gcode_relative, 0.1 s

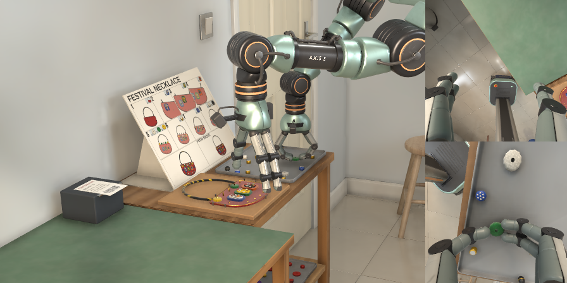R 164 -473 17, 0 0 -100, 84 -55 0, 17, tips 0 -18 129, 12 16 131, -12 16 131. L 614 134 243, 0 0 -100, 0 -100 0, 126, tips 0 75 145, 12 -74 147, -12 -74 147. Base. Camera 1195 1283 699, -38 -88 -29, -91 41 -4

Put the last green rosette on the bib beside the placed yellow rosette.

T1 G91 G1 X0.0 Y0.0 Z0.0 A0.0 B0.0 C0.0 S1.7
